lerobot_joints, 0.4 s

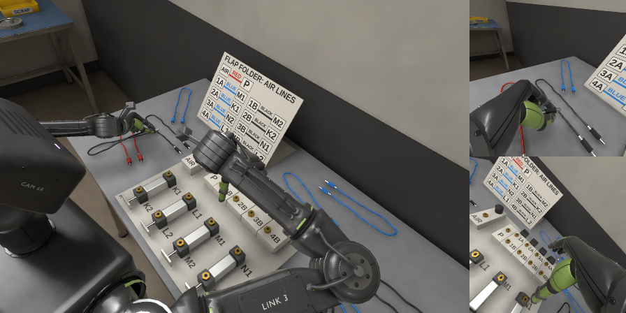R joints 94 37 -69 127 68 -105 82, 415 -100 250, 0 0 -100, 100 0 0, 96, tips 15 -12 123, 21 106 124, 4 106 125, -13 107 122, -28 104 102. L joints 33 74 -50 110 19 -52 131, 539 402 62, 59 -34 -73, -50 -87 0, 2, tips 15 -34 124, 16 -57 126, 7 -45 63, -10 -41 56, -22 -42 51. Torso joints 404. Base. Camera 15 -362 826, 58 40 -71, 61 -79 6
{"right_j1.pos": 93.6, "right_j2.pos": 37.0, "right_j3.pos": -68.8, "right_j4.pos": 126.8, "right_j5.pos": 68.5, "right_j6.pos": -105.0, "right_j7.pos": 82.0, "right_grip.pos": 100, "right_thumb_x.pos": 14.9, "right_thumb_y.pos": -11.9, "right_thumb_z.pos": 123.1, "right_index_x.pos": 21.1, "right_index_y.pos": 105.6, "right_index_z.pos": 124.2, "right_middle_x.pos": 3.9, "right_middle_y.pos": 106.2, "right_middle_z.pos": 125.3, "right_ring_x.pos": -12.6, "right_ring_y.pos": 106.7, "right_ring_z.pos": 121.6, "right_little_x.pos": -28.2, "right_little_y.pos": 104.3, "right_little_z.pos": 102.2, "left_j1.pos": 33.2, "left_j2.pos": 73.9, "left_j3.pos": -50.4, "left_j4.pos": 109.7, "left_j5.pos": 19.3, "left_j6.pos": -52.0, "left_j7.pos": 130.8, "left_grip.pos": 2, "left_thumb_x.pos": 15.1, "left_thumb_y.pos": -33.9, "left_thumb_z.pos": 124.3, "left_index_x.pos": 15.9, "left_index_y.pos": -57.0, "left_index_z.pos": 125.6, "left_middle_x.pos": 6.6, "left_middle_y.pos": -44.7, "left_middle_z.pos": 63.0, "left_ring_x.pos": -9.6, "left_ring_y.pos": -41.4, "left_ring_z.pos": 56.3, "left_little_x.pos": -21.8, "left_little_y.pos": -41.6, "left_little_z.pos": 50.9, "t1.pos": 403.9, "forward.pos": 0.0, "left.pos": 0.0, "turn_left.pos": 0.0}

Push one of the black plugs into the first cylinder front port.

{"right_j1.pos": 93.6, "right_j2.pos": 37.0, "right_j3.pos": -68.8, "right_j4.pos": 126.9, "right_j5.pos": 68.5, "right_j6.pos": -105.0, "right_j7.pos": 82.0, "right_grip.pos": 100, "right_thumb_x.pos": 14.9, "right_thumb_y.pos": -11.9, "right_thumb_z.pos": 123.1, "right_index_x.pos": 21.1, "right_index_y.pos": 105.6, "right_index_z.pos": 124.3, "right_middle_x.pos": 3.9, "right_middle_y.pos": 106.2, "right_middle_z.pos": 125.3, "right_ring_x.pos": -12.6, "right_ring_y.pos": 106.7, "right_ring_z.pos": 121.6, "right_little_x.pos": -28.2, "right_little_y.pos": 104.3, "right_little_z.pos": 102.2, "left_j1.pos": 33.2, "left_j2.pos": 74.2, "left_j3.pos": -50.5, "left_j4.pos": 110.1, "left_j5.pos": 18.5, "left_j6.pos": -51.1, "left_j7.pos": 129.9, "left_grip.pos": 0, "left_thumb_x.pos": 16.9, "left_thumb_y.pos": -48.5, "left_thumb_z.pos": 119.8, "left_index_x.pos": 18.4, "left_index_y.pos": -42.4, "left_index_z.pos": 120.2, "left_middle_x.pos": 6.5, "left_middle_y.pos": -44.1, "left_middle_z.pos": 63.7, "left_ring_x.pos": -10.1, "left_ring_y.pos": -42.5, "left_ring_z.pos": 55.7, "left_little_x.pos": -21.4, "left_little_y.pos": -41.3, "left_little_z.pos": 51.2, "t1.pos": 403.9, "forward.pos": 0.0, "left.pos": 0.0, "turn_left.pos": 0.0}
